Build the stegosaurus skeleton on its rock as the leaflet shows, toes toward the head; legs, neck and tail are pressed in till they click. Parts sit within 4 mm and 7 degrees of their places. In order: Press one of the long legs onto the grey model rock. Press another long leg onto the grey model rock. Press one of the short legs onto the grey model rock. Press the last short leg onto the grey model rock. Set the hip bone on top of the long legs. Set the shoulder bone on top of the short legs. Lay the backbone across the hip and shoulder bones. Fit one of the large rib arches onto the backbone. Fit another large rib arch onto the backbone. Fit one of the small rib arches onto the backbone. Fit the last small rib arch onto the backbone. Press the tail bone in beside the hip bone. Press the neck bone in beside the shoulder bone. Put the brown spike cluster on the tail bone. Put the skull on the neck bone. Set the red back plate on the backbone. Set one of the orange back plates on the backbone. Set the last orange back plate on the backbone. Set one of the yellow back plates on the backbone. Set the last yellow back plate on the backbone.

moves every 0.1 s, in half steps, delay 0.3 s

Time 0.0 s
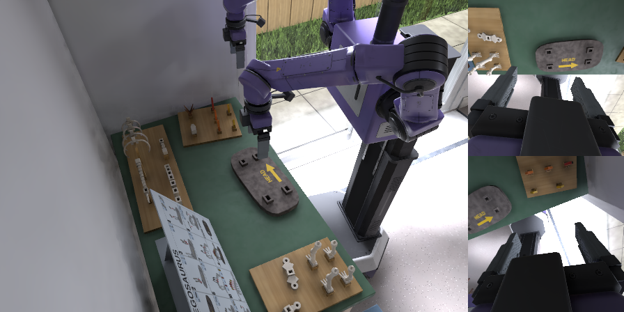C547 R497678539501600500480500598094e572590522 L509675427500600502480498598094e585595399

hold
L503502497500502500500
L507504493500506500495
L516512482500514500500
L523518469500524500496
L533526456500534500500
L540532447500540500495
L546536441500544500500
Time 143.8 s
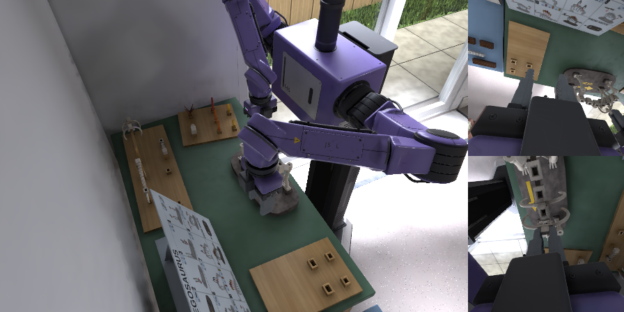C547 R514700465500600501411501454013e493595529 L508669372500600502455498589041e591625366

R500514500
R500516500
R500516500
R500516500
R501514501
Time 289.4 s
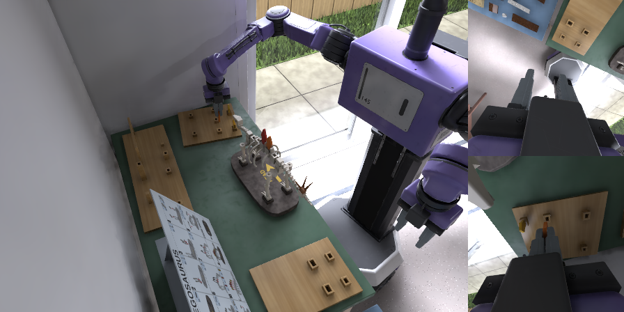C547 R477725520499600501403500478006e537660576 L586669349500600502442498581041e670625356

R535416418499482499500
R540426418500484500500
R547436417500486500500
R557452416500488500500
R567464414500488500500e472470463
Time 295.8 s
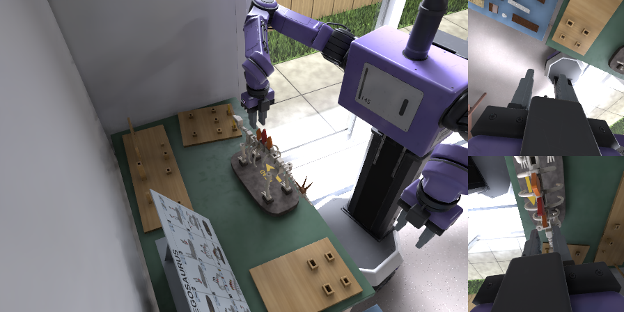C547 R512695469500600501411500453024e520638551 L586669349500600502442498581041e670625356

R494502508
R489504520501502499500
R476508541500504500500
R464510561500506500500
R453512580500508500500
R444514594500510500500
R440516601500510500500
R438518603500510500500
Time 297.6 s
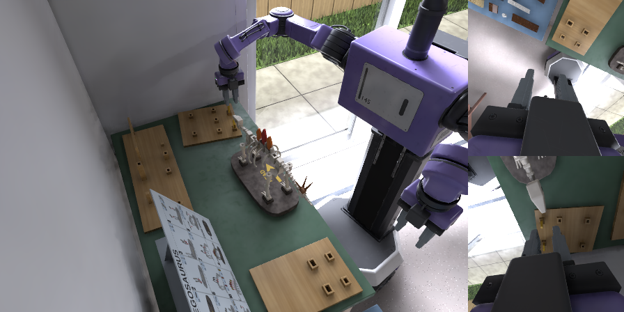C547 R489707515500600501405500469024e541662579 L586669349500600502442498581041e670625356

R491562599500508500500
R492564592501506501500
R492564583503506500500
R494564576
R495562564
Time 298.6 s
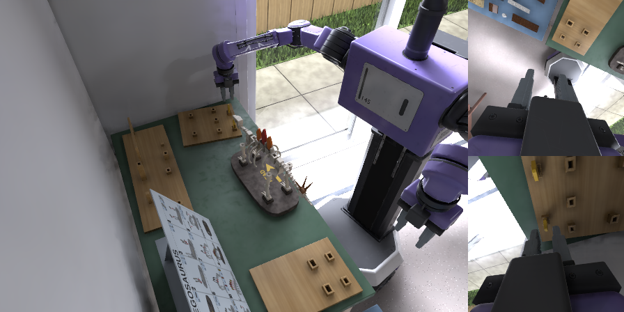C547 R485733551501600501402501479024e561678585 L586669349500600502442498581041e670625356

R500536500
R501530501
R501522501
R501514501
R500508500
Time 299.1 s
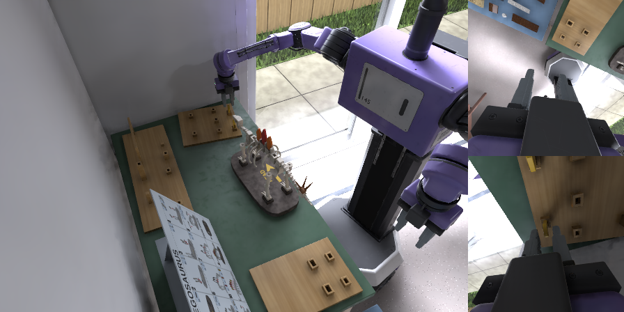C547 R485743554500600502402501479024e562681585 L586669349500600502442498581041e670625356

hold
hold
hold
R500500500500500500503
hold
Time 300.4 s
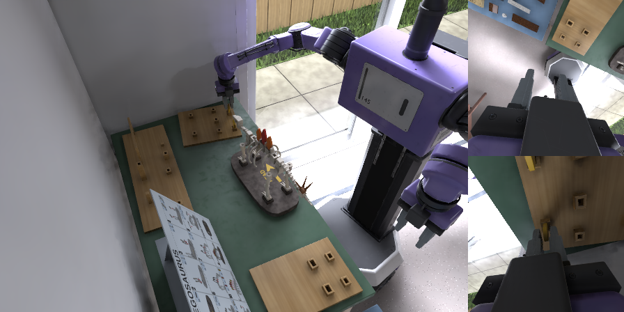C547 R485745554500600501402500479016e562681585 L586669349500600502442498581041e670625356

R500500500500500500493
hold
hold
hold
hold
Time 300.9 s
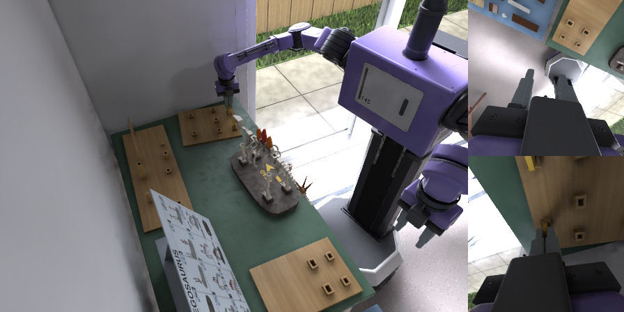C547 R485745554500600501402500479006e562681585 L586669349500600502442498581041e670625356

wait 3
R500498500
R500496500
R501490499
R501482499
R500472497e501500501
R500460494
R499446490
R497432483
R497424472
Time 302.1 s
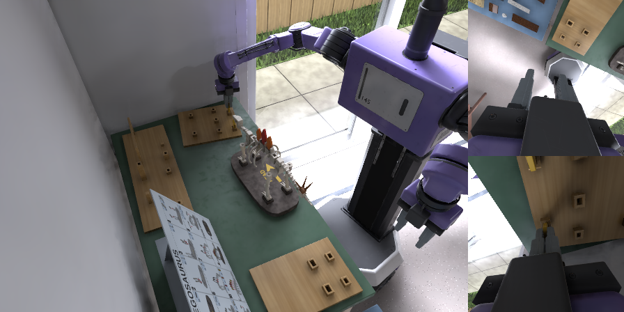C547 R486742554500600502402500479006e562681585 L586669349500600502442498581041e670625356

R496420456499498499500
R496422436499496499500
R493426419499492499500
R494430402500490500500
R494434391500488500500
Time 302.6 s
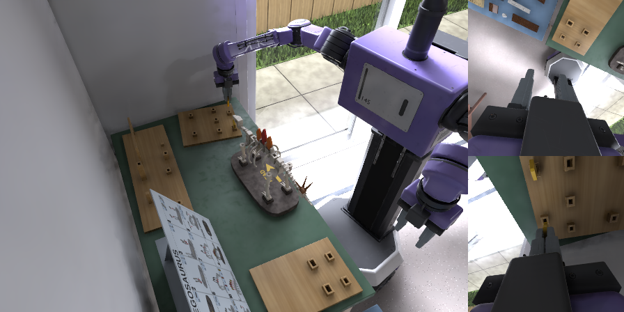C547 R485730550500600501402500479006e560677586 L586669349500600502442498581041e670625356

R494438385500488500500
R495440384499488499500
R495440384499488499500
R497442383499490499500
R504448381500490500500
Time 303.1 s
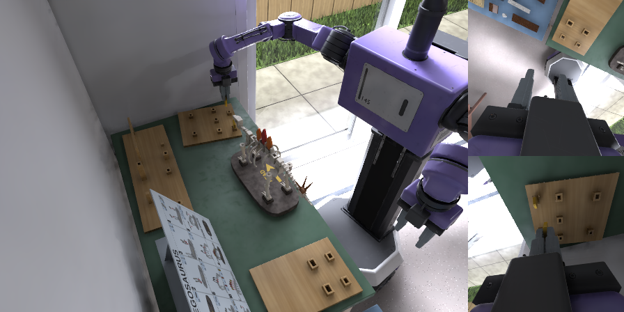C547 R483715528500600502404500472006e545665581 L586669349500600502442498581041e670625356

R512456381500490500500
R526464381499492501500
R539470383499492501500
R549474382497494500500
R553476383499494499500
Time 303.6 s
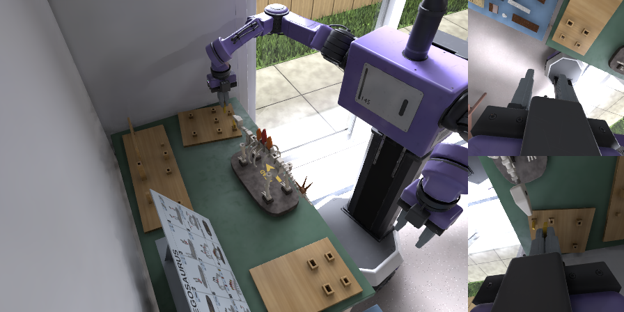C547 R483705507500600502406501465006e533655573 L586669349500600502442498581041e670625356

R556478383499494499500
R556478383499494499500
R556480383497494500500
R556480383497494500500
R555480382499492501500
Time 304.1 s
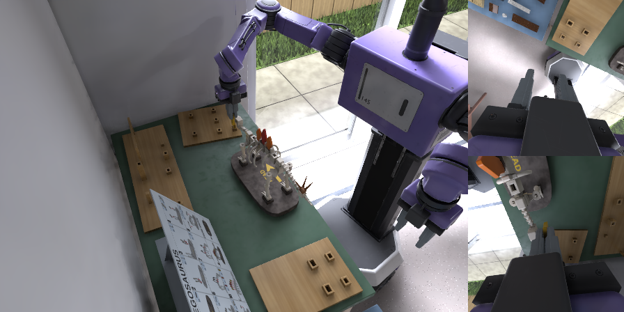C547 R492699483500600502408501461006e524644560 L586669349500600502442498581041e670625356

R553480380
R553480383499494499500e484462395
R556480391497494500500
R557484413497494500500
R558488437
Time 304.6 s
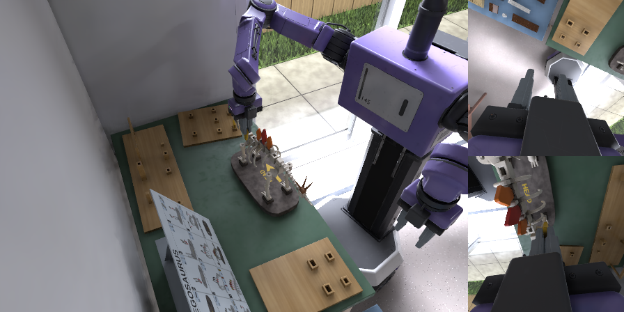C547 R503695460500600502410501457006e517632541 L586669349500600502442499581041e670625356

R560492469
R559496492e503490492
R557502509
R551506514
R538512513
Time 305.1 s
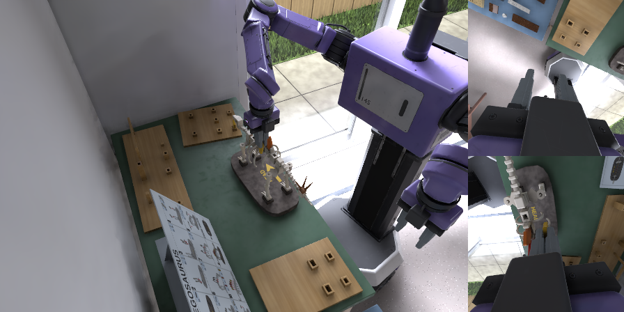C547 R515693443500600501411500454006e517626526 L586669349500600502442498581041e670625356

R527514510
R514518506
R506518503
R501514501
R500510500
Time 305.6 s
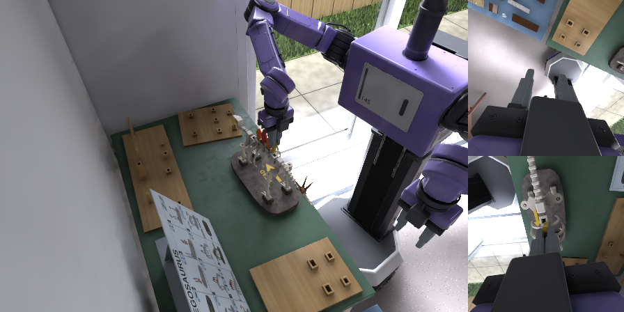C547 R524694445500600501411500454006e517626527 L586669349500600502442498581041e670625356

hold
hold
hold
R500504503
R500506503
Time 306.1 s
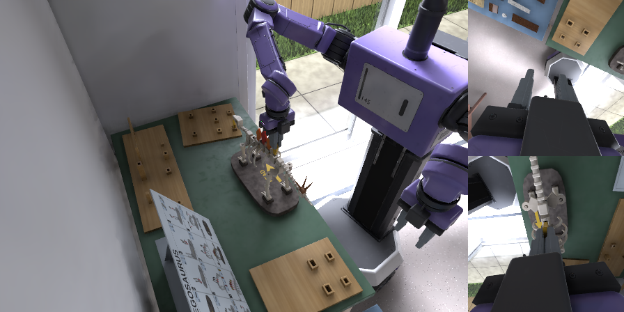C547 R525697445500600501411500454006e517626527 L586669349500600502442498581041e670625356

R499510501
R500512500
R500514500
R500516500
R500516500
R500516500
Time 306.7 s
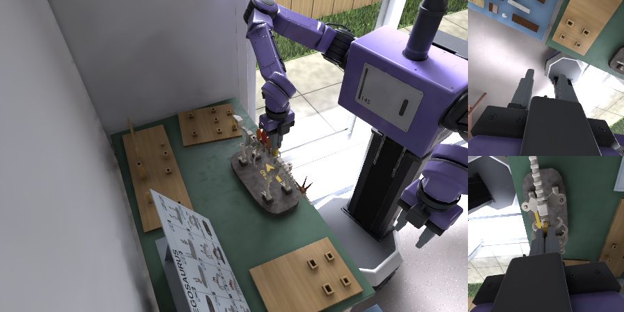C547 R525698445500600501411500454006e517627527 L586669349500600502442498581041e670625356

R500512500
R500508500
hold
hold
hold
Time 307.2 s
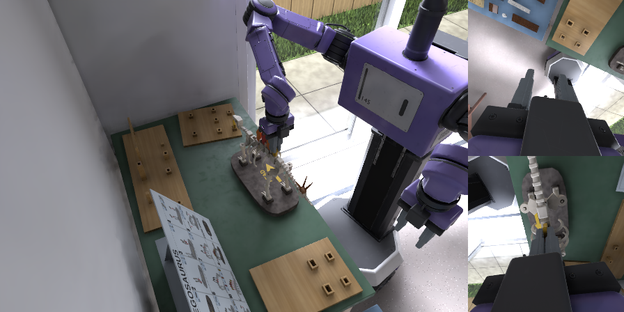C547 R525701445500600501411500454006e516628526 L586669349500600502442498581041e670625356

R500504500501500499509
hold
R501504501500500500514
R501502501500500500509e497510503
hold
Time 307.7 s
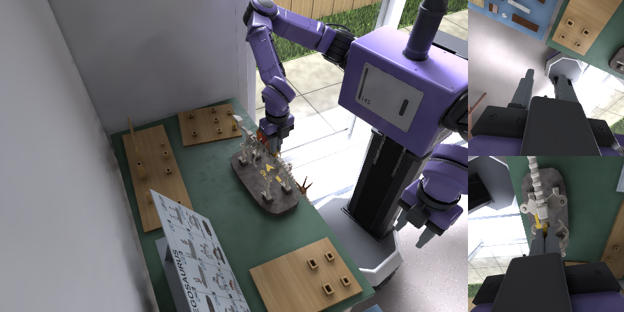C547 R525701445500600501411500454006e516628526 L586669349500600502442498581041e670625356

hold
R499500501500500500508
R500498500
R500494500
R500482500
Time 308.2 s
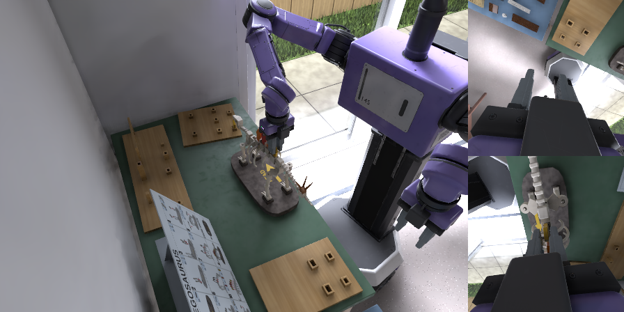C547 R525702445500600501411500454016e516629526 L586669349500600502442498581041e670625356

R500472500
R499456499
R497448500
R496446499
R497454500
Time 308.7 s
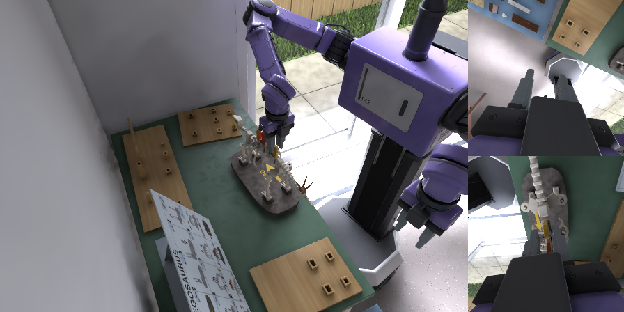C547 R525698445500600501411500454024e516628527 L586669349500600502442498581041e670625356

R497470500
hold
hold
hold
hold
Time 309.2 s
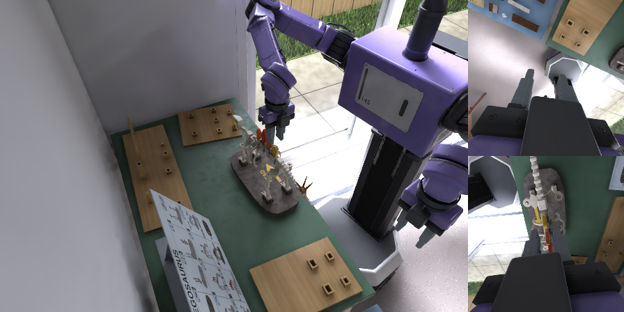C547 R524690445500600501411500454024e518624528 L586669349500600502442498581041e670625356

R494500506
R486500514
R470498529
R457498545500502500500e498522547
R443500559
R434502570500504500500
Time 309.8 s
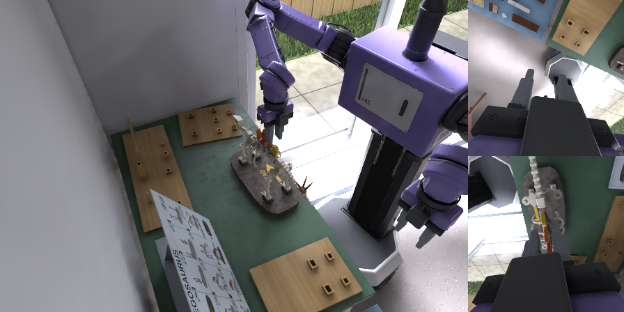C547 R523690446500600501411500454024e518624528 L586669349500600502442498581041e670625356

R429504576500504500500
R427506580500506500500
R430512586500506500500
R433522591501508501500e515548575
R437530599501510501500
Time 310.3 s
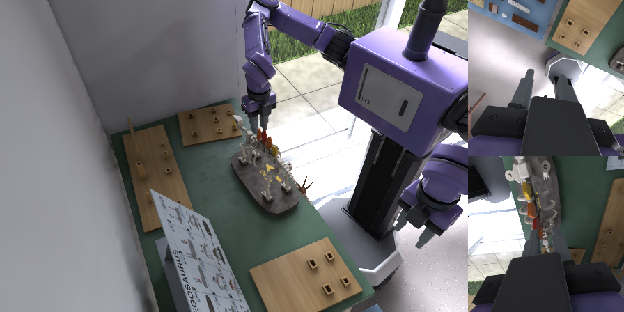C547 R509690460500600501410500456024e519630543 L586669349500600502442498581041e670625356

R438536603501512501500
R440540604503512500500
R441542606503512500500
R446544604501512499500
R450548606500512500500
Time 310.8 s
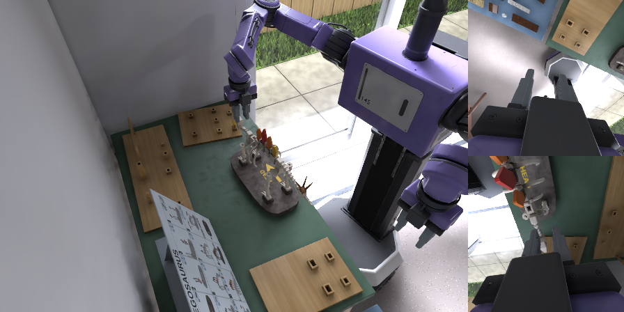C547 R498695478500600500408500461024e522638556 L586669349500600502442498581041e670625356

R460552604501512501500
R472556603501512501500
R489560600501512501500
R501564598501512501500
R508568596501510501500
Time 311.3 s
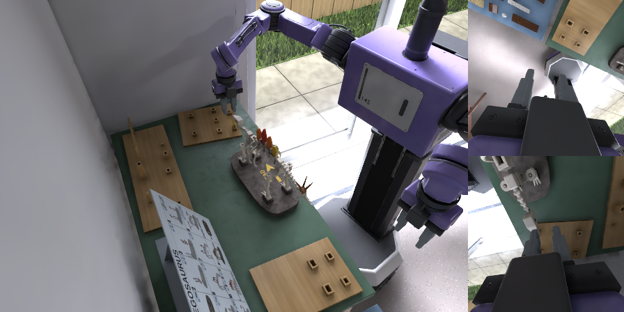C547 R488704499501600501405501469024e530650569 L586669349500600502442498581041e670625356

R511568593500510500500
R512570584500510500500e563550536
R512570569
R511572551
R510572535503502500500
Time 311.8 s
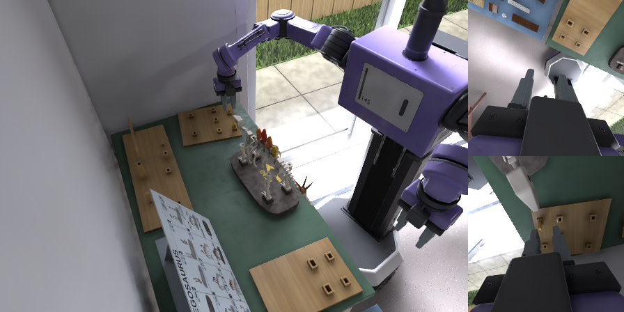C547 R488717518500600500403500476024e542664579 L586669349500600502442498581041e670625356

R511572523
R510568516
R510560510e513514502
R507554507
R503544503
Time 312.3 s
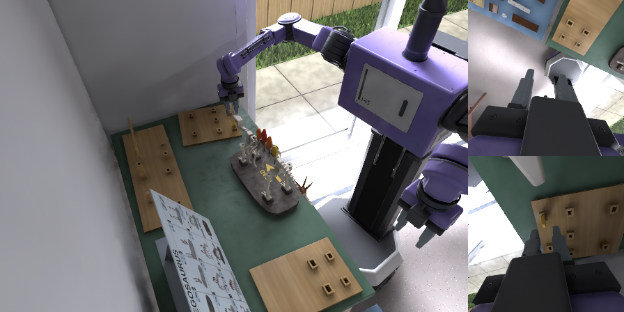C547 R490733527501600501402501479024e551670583 L586669349500600502442498581041e669625356

R501540501
R500534500
R500528500
R500522500
R500514500
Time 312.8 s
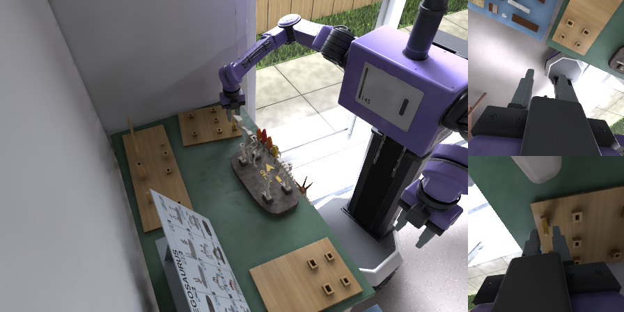C547 R491742528500600502402501479024e551671583 L586669349500600502442498581041e670625356

hold
hold
hold
R500500500500500500503
hold
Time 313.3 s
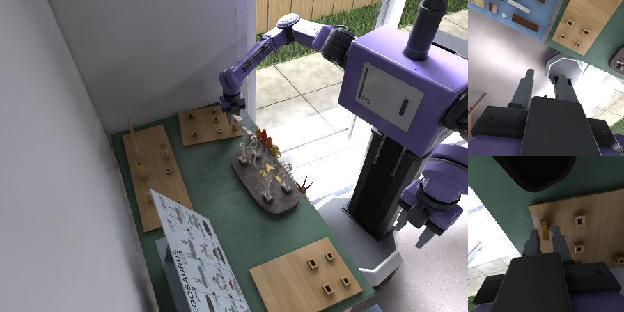C547 R491746528500600501402501479024e550671583 L586669349500600502442498581041e670625356

R503500500500500500489
hold
hold
R500500500
R500500500500500500493
hold
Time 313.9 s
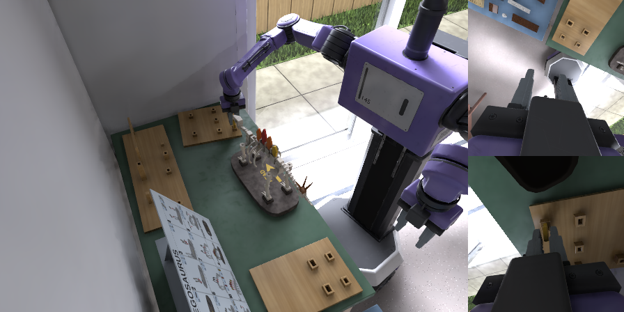C547 R491746528500600501402501479016e550671583 L586669349500600502442498581041e670625356

R500500500500500500493
hold
hold
hold
hold
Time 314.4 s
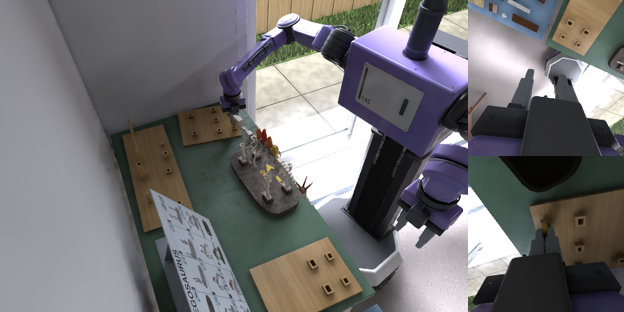C547 R491746528500600501402501479006e550671583 L586669349500600502442498581041e670625356

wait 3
R500496500
R500494500
R500488500
R500482500
R500472500
R499460499
R497444497
R494432497
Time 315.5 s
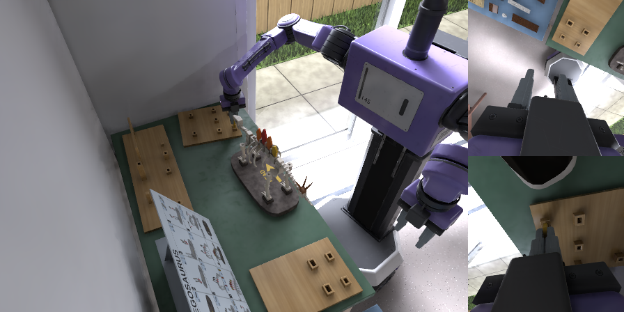C547 R491744528500600501402501479006e551671583 L586669349500600502442498581041e670625356

R492420494
R489410491
R486404483500498500500
R483400472500494500500
R479398456500490500500
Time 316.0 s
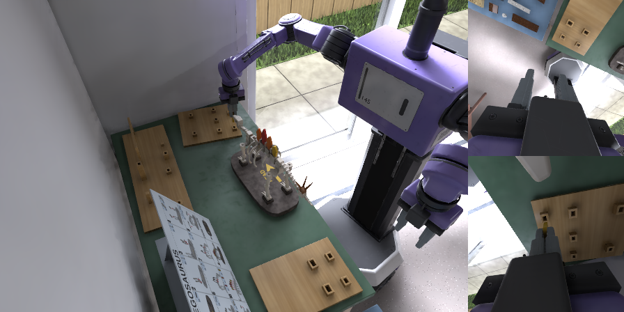C547 R490733528500600501402500479006e551670583 L586669349500600502442498581041e670625356

R476396445500488500500
R479400433500486500500
R486408426500486500500
R502426419499486499500
R518446415499486499500
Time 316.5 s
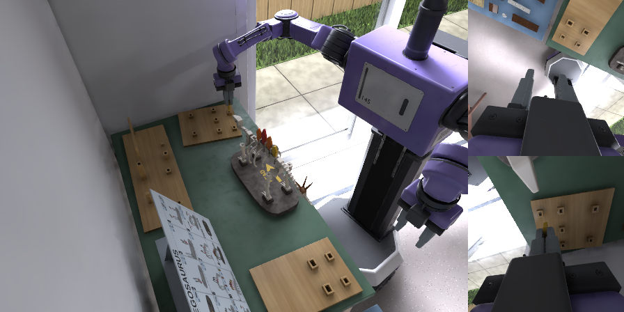C547 R487713522500600501403500475006e545664581 L586669349500600502442498581041e670625356

R537468410499486499500
R552484404500486500500
R562496400500486500500
R566502399500486500500
R566504401499486499500
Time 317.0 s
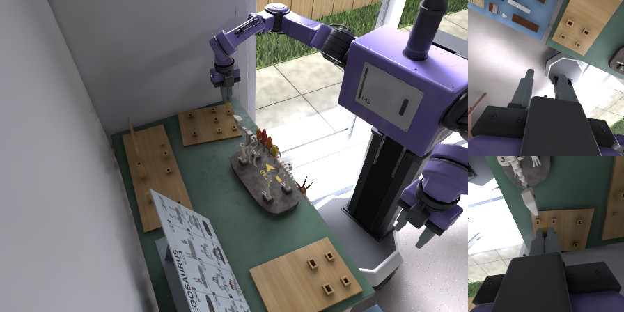C547 R488698504500600501406500465006e532653572 L586669349500600502442498581041e670625356

R561504406499486499500
R557506418
R550508431499492499500
R541512448
R534514461
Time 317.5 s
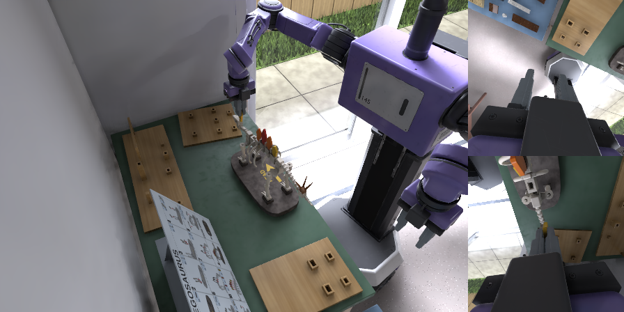C547 R500698486500600502410501457006e526646564 L586669349500600502442498581041e670625356

R527516473
R521516482499500501500
R513516490
R507516496
R501514499
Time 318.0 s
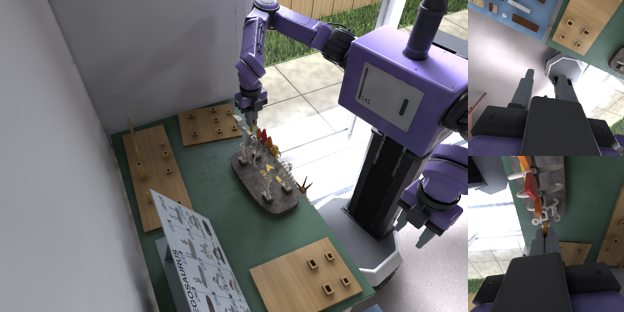C547 R508701474500600501412501453006e522641556 L586669349500600502442498581041e670625356

hold
hold
R500502500
hold
hold
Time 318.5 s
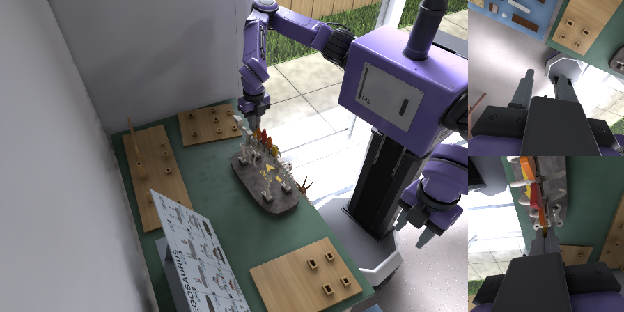C547 R510704474500600501411500453006e521641556 L586669349500600502442498581041e670625356

R500502500
R500506500
R500510500
R501512501
R501514501
R500514500
R500516500
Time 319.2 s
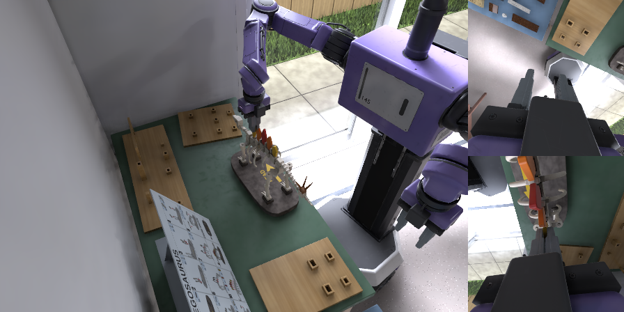C547 R509705473500600501411500453006e521642555 L586669349500600502442498581041e670625356

R500516500
R500512500
R500508500
hold
R500502500
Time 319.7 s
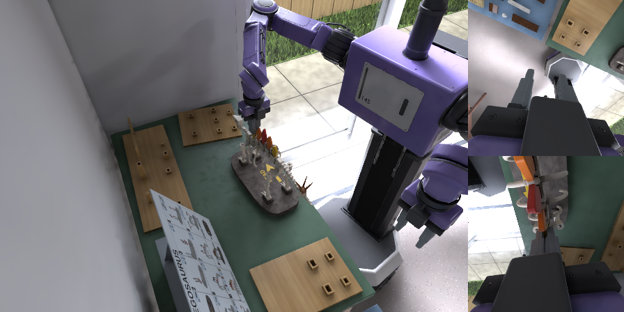C547 R510708474500600501411500453006e521642555 L586669349500600502442498581041e670625356

hold
hold
R500502500500500500514
hold
R500502500500500500511
hold
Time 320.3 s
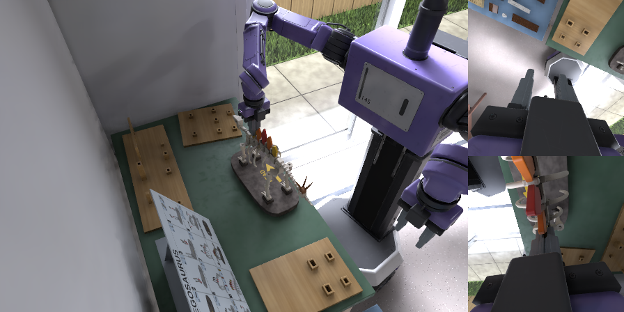C547 R510709474500600501411500453006e521643555 L586669349500600502442498581041e670625356

R501496499500500500508
R501490499
R500480500
R499468504e504500507
R497456508
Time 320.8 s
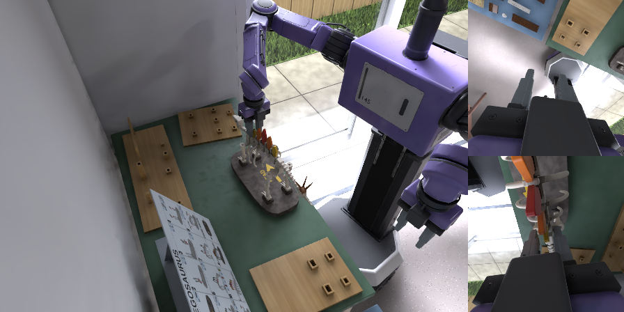C547 R510709473500600501411500453026e521643555 L586669349500600502442498581041e670625356

R494444511
R486438511500500500507
R475434505
R458440494501500499523
R439446481
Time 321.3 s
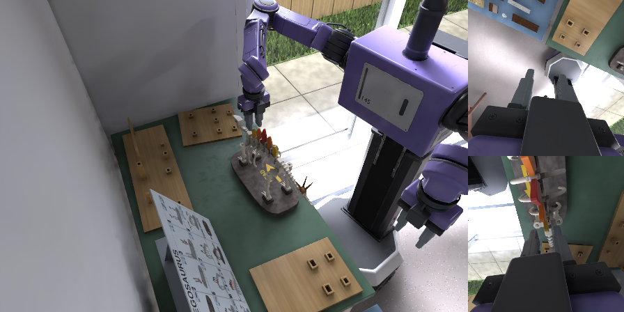C547 R509700475500600501411500454026e522641557 L586669349500600502442498581041e670625356

R424454471500500500536
R417462464500500500500
R414472458500500500507e478482440
R413482454
R411490450499500501507
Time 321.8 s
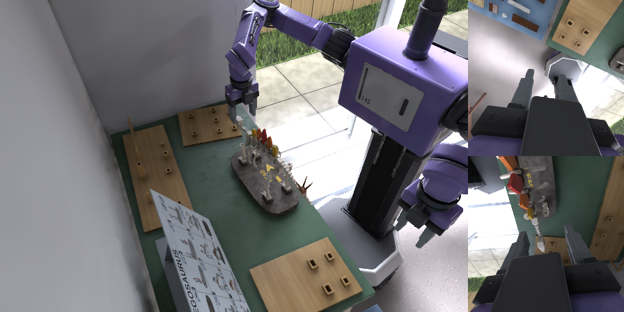C547 R497689472500600501411501454062e520636551 L586669349500600502442498581041e670625356

R411496450
R417496453499500501504
R431498461
R452498471
R473500484500500503500
